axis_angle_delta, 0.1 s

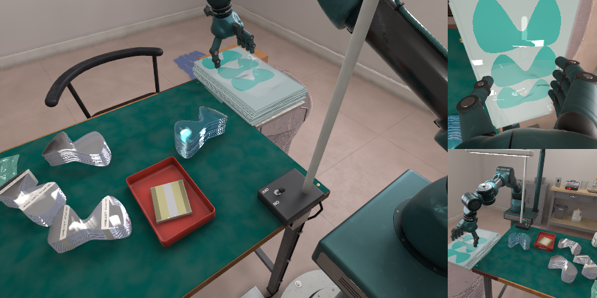R 763 -43 103, 2 -25 -97, 1 -97 25, 104, tips 0 -62 145, 35 60 147, 12 60 147, -12 60 147, -35 59 147. Camera 52 489 559, 57 -40 -72, -58 -82 -1

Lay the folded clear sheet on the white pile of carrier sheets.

position: -3.7 -0.9 1.3; rotation: 0.46 0.25 0.85 4.5; gripper: 10.4; thumb: 0.0 0.0 0.0; index: 0.0 0.0 0.0; middle: 0.0 0.0 0.0; ring: 0.0 0.0 0.0; little: 0.0 0.0 0.0
